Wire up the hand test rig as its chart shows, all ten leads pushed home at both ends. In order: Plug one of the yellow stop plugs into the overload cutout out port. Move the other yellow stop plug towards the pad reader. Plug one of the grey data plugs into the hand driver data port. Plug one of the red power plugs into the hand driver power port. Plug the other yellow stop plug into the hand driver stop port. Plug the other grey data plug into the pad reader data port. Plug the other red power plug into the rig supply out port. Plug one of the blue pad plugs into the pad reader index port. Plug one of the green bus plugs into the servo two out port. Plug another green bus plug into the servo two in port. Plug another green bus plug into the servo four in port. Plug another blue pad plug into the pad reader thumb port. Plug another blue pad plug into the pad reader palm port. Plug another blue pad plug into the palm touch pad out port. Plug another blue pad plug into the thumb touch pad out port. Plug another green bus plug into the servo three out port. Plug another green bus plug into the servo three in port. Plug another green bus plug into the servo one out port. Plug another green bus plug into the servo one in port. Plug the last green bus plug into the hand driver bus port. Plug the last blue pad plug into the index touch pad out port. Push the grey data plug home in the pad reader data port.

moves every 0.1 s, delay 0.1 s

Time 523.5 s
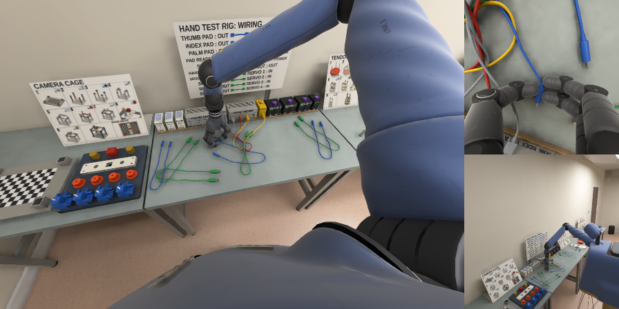C553 R485655390500600500423500437005t500484658i515511660m485512660e579515381 E488552

R500499499
Rt500506497i500495498m500495498
hold
R499499499
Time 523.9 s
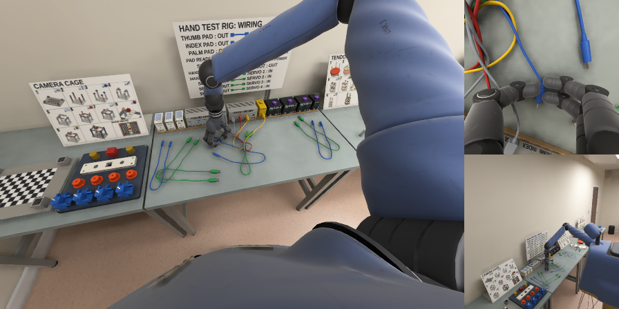C553 R486655390500600500423500437003t500486657i515511659m485512659e579515381 E488552

hold
hold
R500498499
R500496499
R500492499
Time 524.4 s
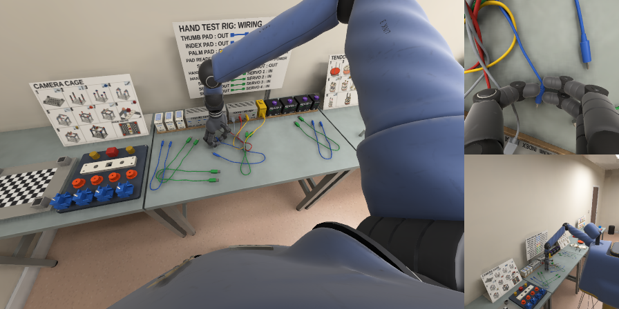C553 R486655390500600500423500437003t500486657i515511659m485512659e579515381 E488552

R499488498t500504499i500497499m500496499
R499484498
R498483499500501499500t500504498
R494484503501503497500m500496498
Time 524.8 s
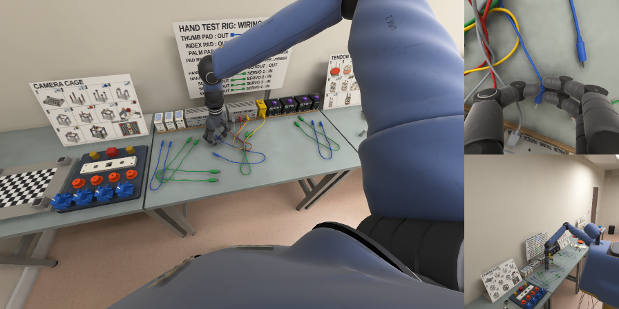C553 R486651390500600500422500437002t500486658i515511660m485512660e581512380 E488552

R489486507502505495500
R485490510502507493500e465491501
R483494511502509491500
R481496513503511490500
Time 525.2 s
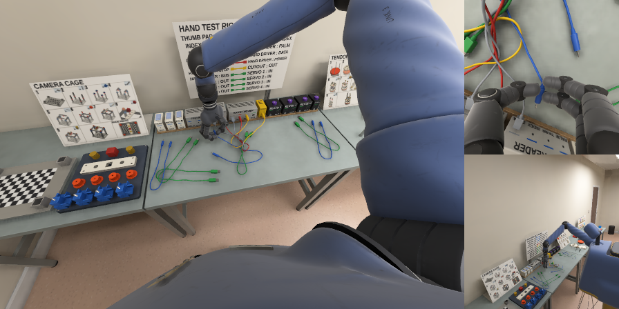C553 R482645393506600502418506443002t500486658i515511660m485512660e571508380 E488552

R481497513503511490500t500505498i500496498
R481498513503510490500t500506497i500495498m500495497
R482499513503509491500i500495497m500494497
R486503513503506494500t500506496
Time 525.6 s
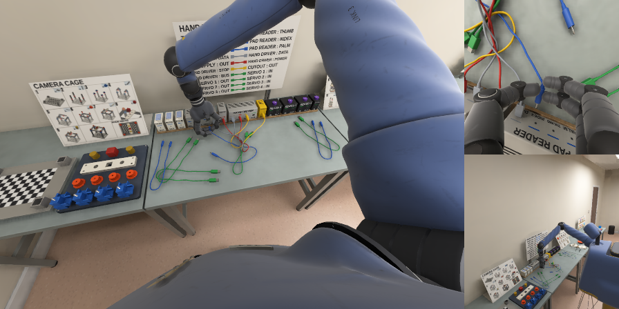C553 R475644399521598503412520457002t500487658i515511660m485512660e550507380 E488552

R492506512t500507496i500494497
R496505511e488505500
R497502510
R497500506
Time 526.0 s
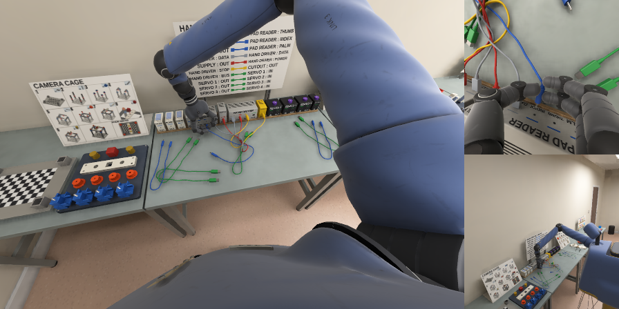C553 R471647405527596503411526462002t500487658i515510660m485511660e540510379 E488552

R498499504
hold
hold
hold
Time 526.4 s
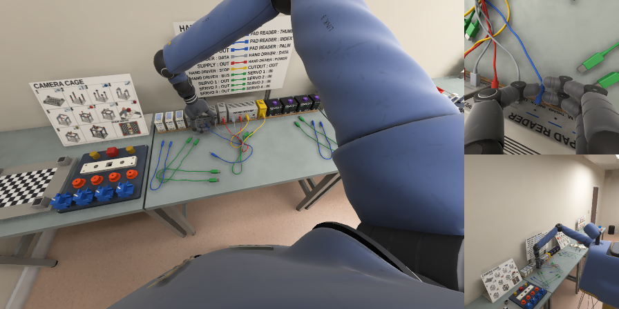C553 R470647407527596504411526462002t500487658i515510660m485511660e539510379 E488552

hold
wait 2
R500498500498500499500
R500497500497500499500
R500497500497500499500e493498498
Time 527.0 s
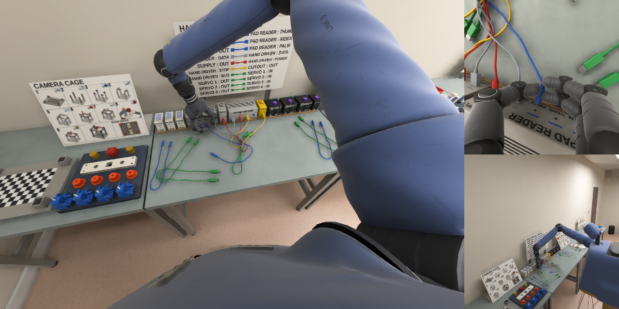C553 R470647408527596502411526462002t500487658i515510660m485511660e539510379 E488552

R500498500e490494497
R498498500e491493497
R499498500
R500498501
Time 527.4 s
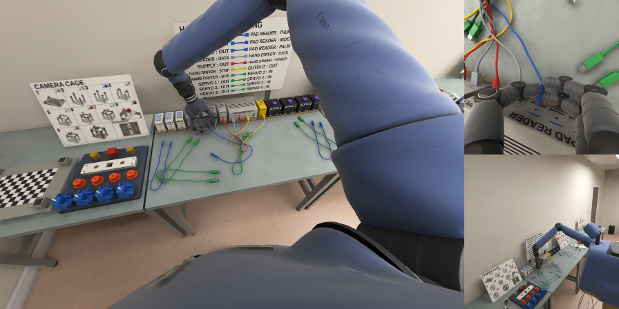C553 R470647408528596500412526461002t500487658i515510660m485511660e536508378 E488552

R499498501
R499498501
R499499500
R499499500
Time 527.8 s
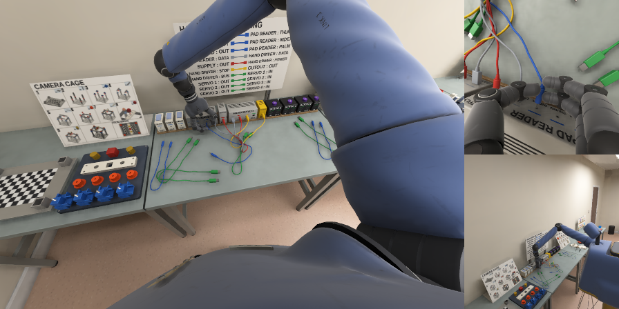C553 R470647409528596500411526461002t500487658i515510660m485511660e535508378 E488552

hold
R499498500
R499498501
R499498501
R499499501
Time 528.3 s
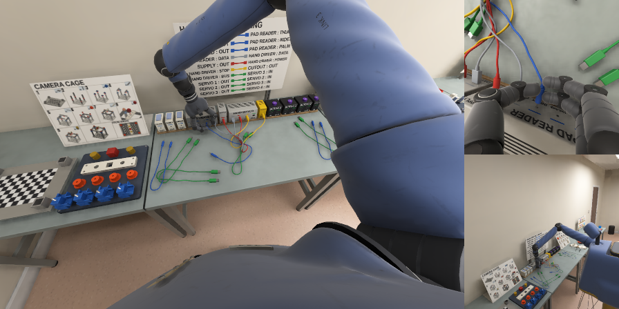C553 R470647409528596500411526461002t500487658i515510660m485511660e535508378 E488552

R499499502
R499498502t500506497i500495497
R499498502
R499499499t500507496i500494497m500493497
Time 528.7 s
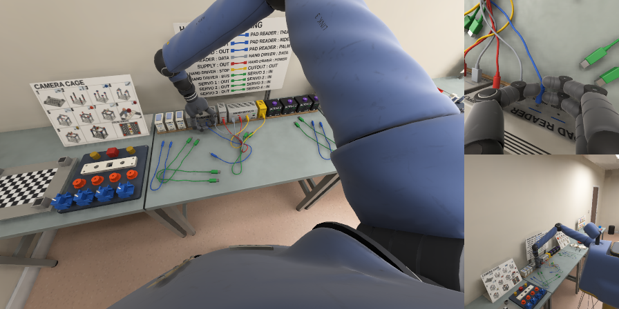C553 R470647410528596500411526461002t500487658i515510660m485512660e535508378 E488552

hold
R500498498
R500498498
hold
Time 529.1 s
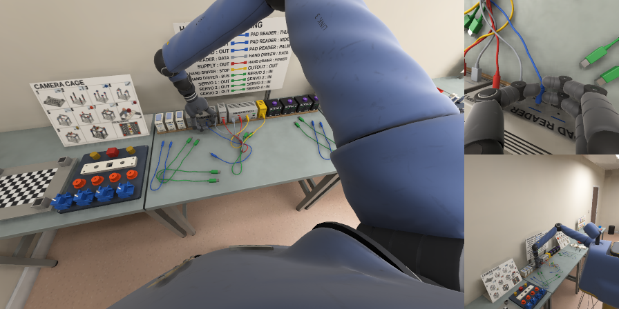C553 R470647410528596500411526461001t500487658i515510660m485512660e535508378 E488552

hold
Rm500493496
Rt500512493i500491495m500490494
Rt500513492i500490494m500489494
Rm500488494
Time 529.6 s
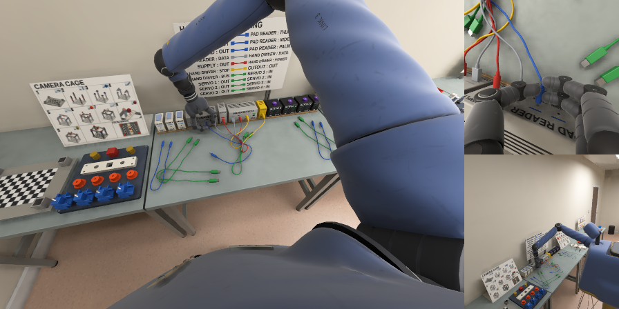C553 R470647410528596500412526461001t500487658i515510660m485511660e535508378 E488552

R499498500t500513492i500489494
R499499501
R498499502
R498498502
R498498502
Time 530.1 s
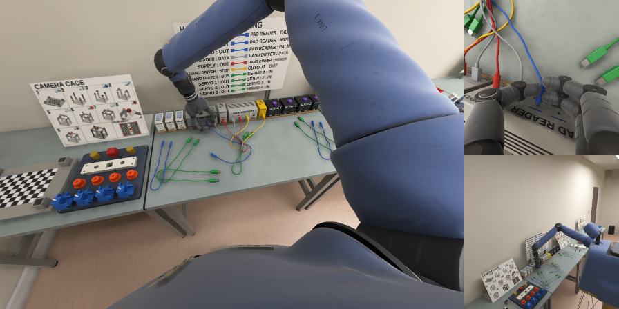C553 R470647411528596500412526461001t500487658i515510660m485511660e535509378 E488552

R499498503
R499498503
R498498504
R498499504
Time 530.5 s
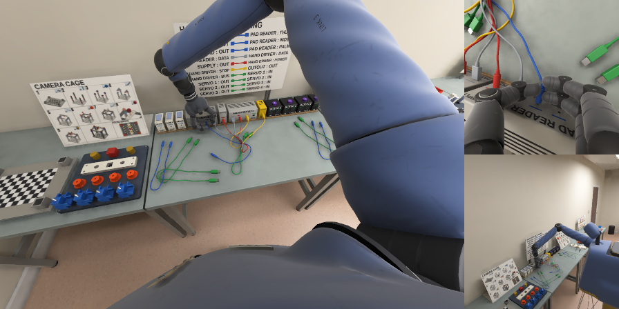C553 R470647411528596500412526461001t500487658i515510660m485511660e534509378 E488552

R499499504
R499498504
R499498504
R499499504
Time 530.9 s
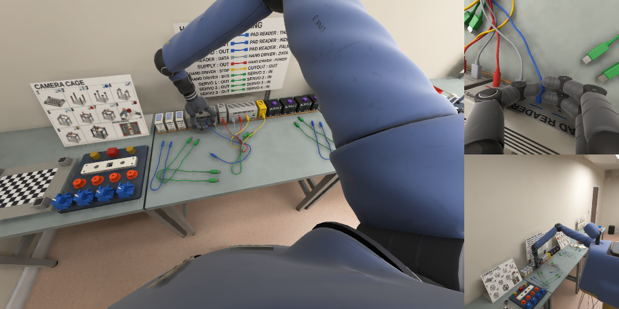C553 R470647413528596500412526461001t500487658i515510660m485511660e534509378 E488552

R499499504
hold
hold
R499498502i500489494
R499498500t500508495i500494496m500493496
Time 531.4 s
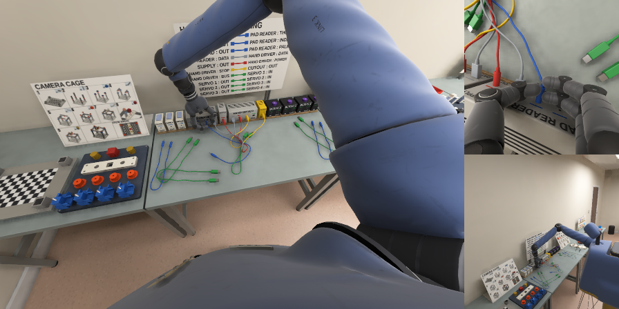C553 R469647413528596500412526461001t500487658i515510660m485511660e534509379 E488552

R499498499t500499499i500502499m500501499
R499497499t500495500i500506500m500505500
R499496498t500494500i500507500m500505500
R499495498t500495501i500506500m500505500
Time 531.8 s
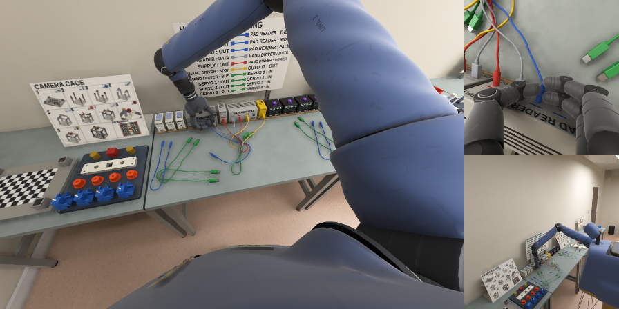C553 R469647412528596500412526461007t500484658i515513660m485514660e534509378 E488552

R498493497t500498500i500502500m500502500
R497491497
R497490497t500501500
R497490496t500500501
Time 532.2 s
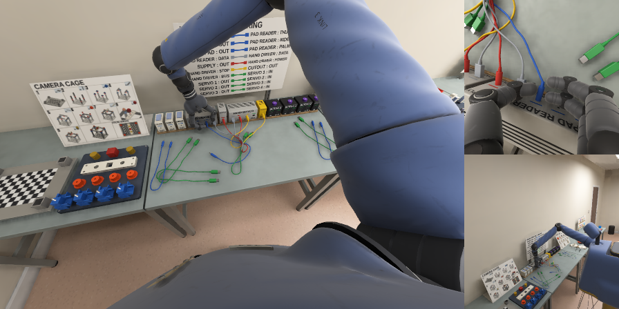C553 R469644412528596500411526461013t500481658i515517660m485517660e534507377 E488552

R497487494
R497483492500499500500t500498500i500502500m500502500
R498480489499496502500e506486496
R499480487499493504500t500496499i500504500m500504500
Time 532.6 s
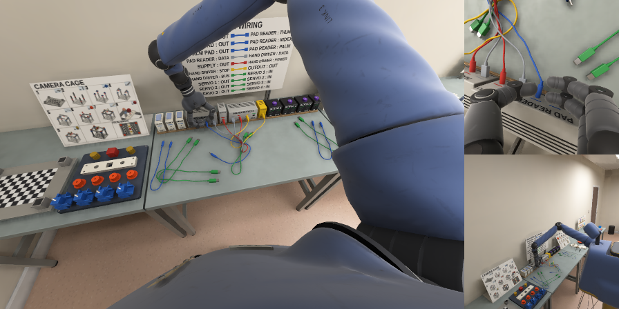C553 R468639410528596500412526461014t500481659i515517660m485517660e535504376 E488552

R501482486498490505500t500497500
R502485485498487505500t500497500i500504500m500503500
R503487484498486506500t500497500i500504500m500503500
R503487484498487506500t500497500m500503500
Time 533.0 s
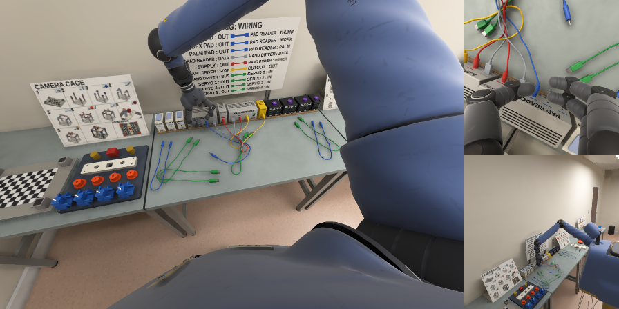C553 R468632404521598502417519447021t500477659i515521660m485521660e543497375 E488552

R502486485498487507500t500496500i500504500m500504500
R502486485497487507500
R503486485497487506500t500496500i500504500m500504500
R502486486498487506500e524492496
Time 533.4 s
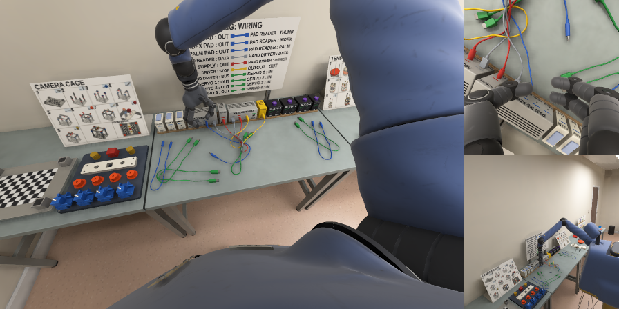C553 R469626398511599502428509431030t500473658i515526660m485525660e556492374 E488552

R502487487498488505500t500496500i500504500m500504500
R502489487498490505500
R502492491499493504500
R501495494499496502500m500501500
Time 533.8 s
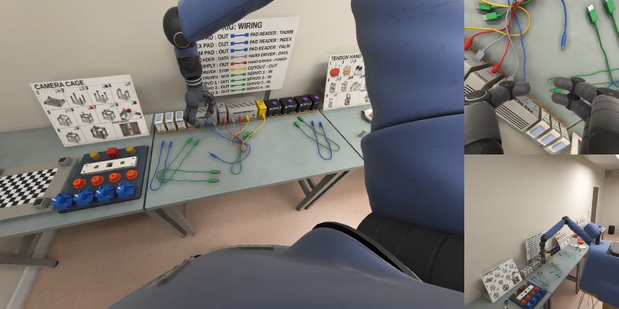C553 R470621392502600501442502419038t500469658i515530660m485529660e566488372 E488552

hold
hold
hold
hold
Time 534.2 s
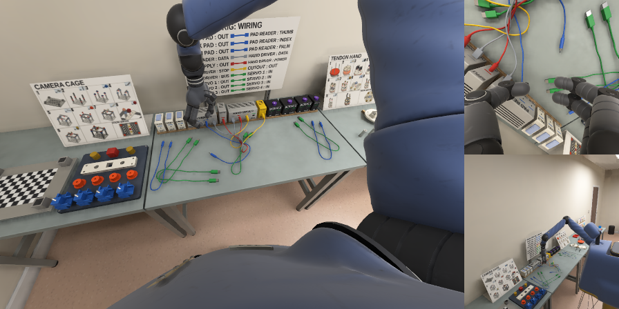C553 R470620391500600500445500417039t500468658i515530660m485530660e568488371 E488552

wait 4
Rt500497503i500503503m500503503
Rt500485513i500515512m500515512
Rt500466520i500537519m500537519
Rt500451515i500545515m500545515
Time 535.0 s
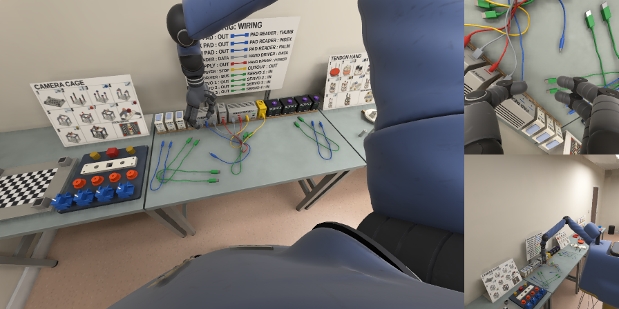C553 R470620391500600500445500417060t500458668i515541669m485541669e568488371 E488552

Rt500459505i500537506m500537506
Rm500519500
Rt500490497i500512498m500512498
hold
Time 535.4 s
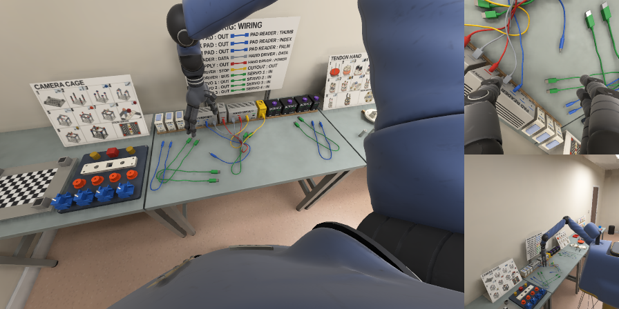C553 R470620391500600500445500417152t500410677i515586679m485586679e568488371 E488552

hold
R500499497500498500500t500499500i500500499m500500499
R500499495500495500500t500503500i500497500m500497500
R500499493500491500500t500507502i500497501m500497501
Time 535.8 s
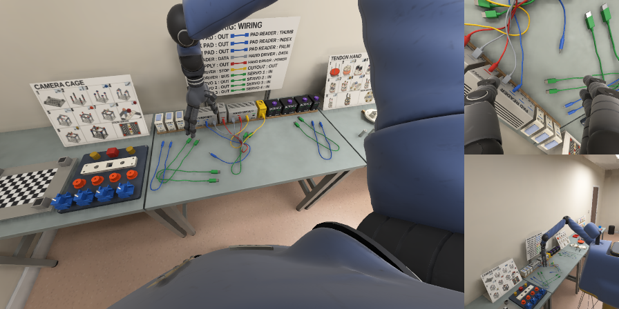C553 R471620390500600500447500415152t500408677i515589678m485589678e568488371 E488552

R500500492500487500500t500503500i500497500m500498500
R501500490500484500500t500504500i500496500m500496500e499495497
R501500489500483500500m500497499
R501500489500482500500t500503499i500496499m500497499
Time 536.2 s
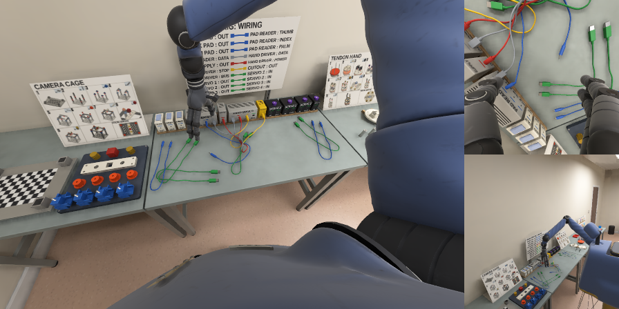C553 R471621387500600500466500406147t500415677i515584679m485584679e568486370 E488552

R501500490500482500500t500506499i500496499m500496499
R501500489500482500500t500503500i500496500m500495500
R501500489500482500500t500506500i500495500m500495500
R501500489500482500500t500507500i500495500m500495500e499495497
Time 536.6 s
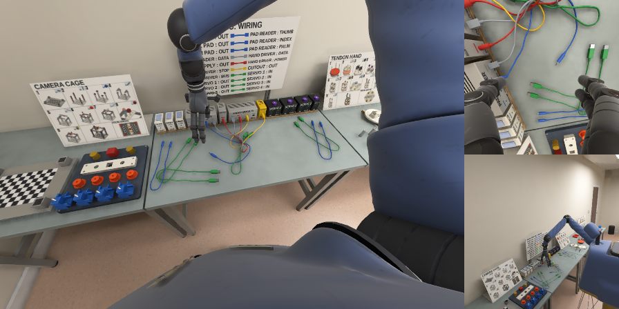C553 R472621382500600500493500400137t500420677i515579678m485579678e568484369 E488552

R501501489500481500500t500506500i500492500m500491500
R500500489500481500500t500507500i500495500m500495500
R500500490500482500500t500507500i500495500m500495500
R501500489500482500500t500507500i500495500m500495500
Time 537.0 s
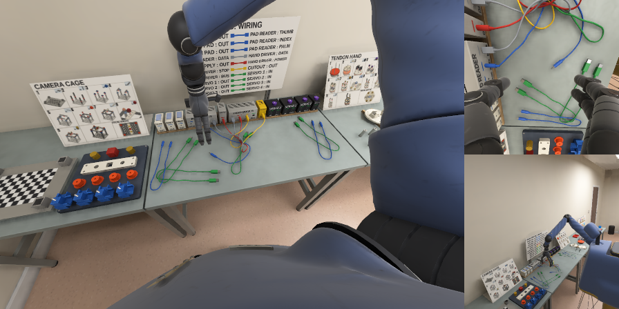C553 R472622378500600500522500402120t500429677i515572678m485572678e568481368 E488552

R501501488500482500500t500506500i500491500m500495500e499496498
R501501488500482500500t500505500i500495500m500495500
R501500488500482500500t500506500i500495500m500494500
R501500489500482500500t500506500i500495500m500494500
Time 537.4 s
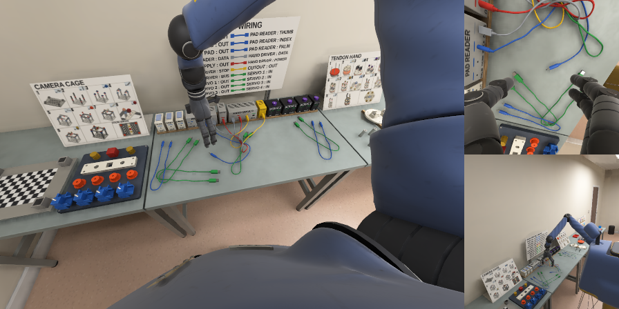C553 R473623374500600500548500412106t500436677i515564678m485566678e567479367 E488552

R500500489500482500500t500506500i500495500m500494500e497496498
R500501488500482500500t500505500i500495500m500494500
R500501488500482500500t500502500i500495500m500494500
R501502489500482500500t500504500i500495500m500494500
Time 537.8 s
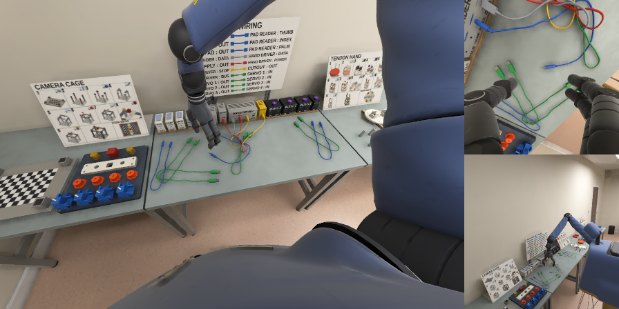C553 R474624368500600500573501432092t500443677i515558678m485557678e566477365 E488552

R501502489500482500500i500495500m500494500
R501501488500482500500t500506500i500495500m500495500e496496497
R501501488500482500500t500503500i500495500m500495500
R501501488500482500500t500504500i500495500m500495500
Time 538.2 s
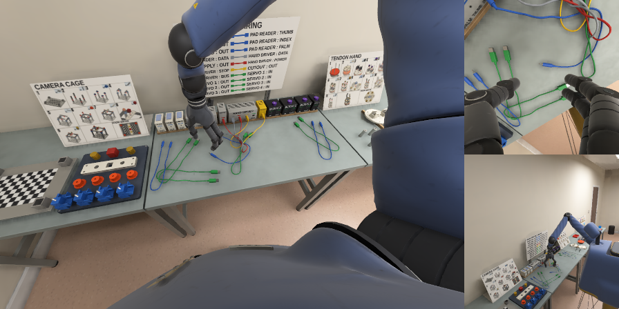C553 R475625364500600500589501455081t500448677i515552678m485551678e564475364 E488552

R500501489500482500500t500504500i500495500m500495500
R500501489500482500500t500505500i500495500m500495500
R501502488500482499500t500505500i500495500m500495500e496497498
R501501488500482499500t500505500i500495500m500495500
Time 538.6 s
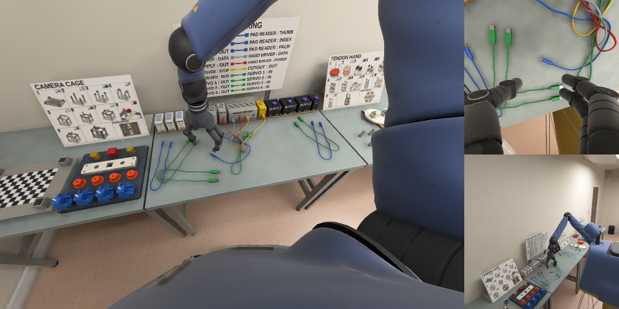C553 R475626359500600500598500482070t500453677i515546678m485545678e563473363 E488552

R501501488500482500500t500505500i500495500m500495500
R501501488500482500500t500505500i500495500m500495500
R502502489500482500500t500505500i500495500m500495500e497497498
R501502489500482500500t500505500i500495500m500495500
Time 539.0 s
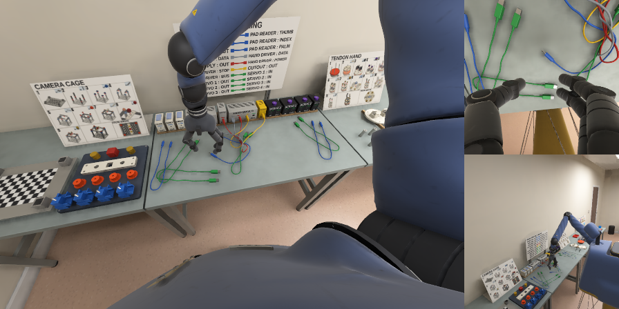C553 R476627355500600501600500506060t500459677i515541678m485540678e562472362 E488552

R500501489500482500500t500506500i500495500m500495500
R500502489500482500500i500495500m500495500
R501503489500482500500t500503499i500498500m500498500
R501503489500482500500t500510498i500493499m500493499e496499499
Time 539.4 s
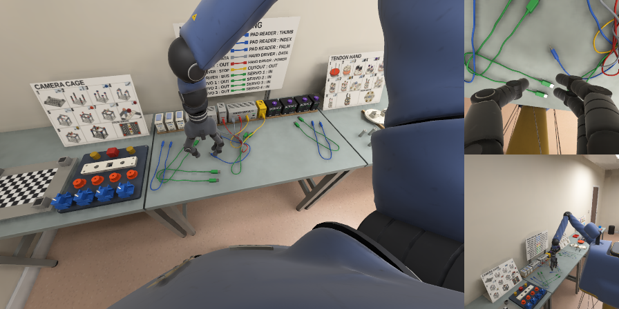C553 R477628351500600501594500534048t500465677i515535678m485534678e560471361 E488552

R501503489500482500500t500501500i500499500m500499500
R501503488500481500500t500505499i500495499m500496499
R501504488500481500500t500500501i500498501m500498501
R501504489500482500500t500503500i500498500m500498500
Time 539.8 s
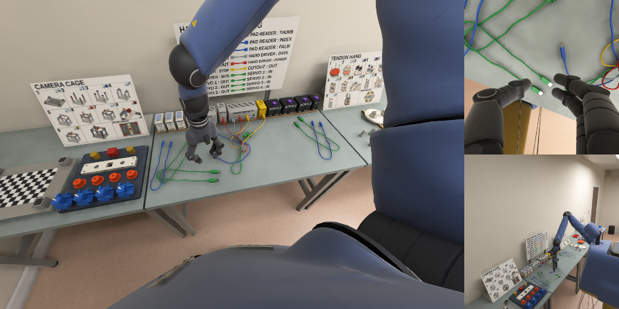C553 R478630346499600501581500559039t500470676i515531677m485531677e558470361 E488552

R501503489500482499500t500508498i500494499m500494499e495499499
R501503488500482499500t500501500i500498500m500499500
R501503488500482500500t500505499i500495499m500495499
R501503489500482500500t500498502i500499501m500499501e497500501
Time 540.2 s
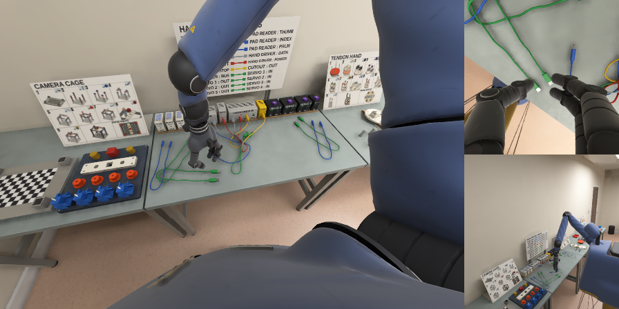C553 R478632341500600501561499579031t500474675i515528677m485527677e555470360 E488552

R502504489500482500500t500502500i500498500m500498500
R502504489500482500500t500509498i500493499m500494499
R502504489500482500500t500501500i500499500m500500501e496502502
R501504489500482500500t500504499i500496499m500496499
